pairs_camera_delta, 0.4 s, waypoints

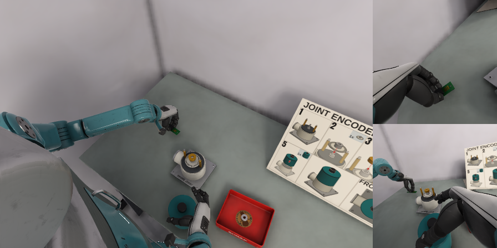R -9 251 768, -53 -4 85, 67 -63 39, 96, tips 15 -13 123, 24 106 124, 7 106 125. L -62 7 1028, 8 58 81, -59 68 -43, 10, tips 15 -31 124, 24 -56 126, 6 -58 125. Base. Camera 893, -7 -58 -81

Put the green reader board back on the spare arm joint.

R: position x=+0 y=+0 z=+0 thumb thumb_x=+1 thumb_y=+0 thumb_z=+0 index index_x=+0 index_y=+0 index_z=+0 middle middle_x=+0 middle_y=+1 middle_z=+0 | L: position x=+14 y=-14 z=-84 rotation rx=-0.1 ry=+0.0 rz=+0.1 grip=-10 thumb thumb_x=+3 thumb_y=-22 thumb_z=-8 index index_x=-3 index_y=+12 index_z=-5 middle middle_x=+0 middle_y=+9 middle_z=-5 | base forward=+0 left=+0 turn_left=+0.0
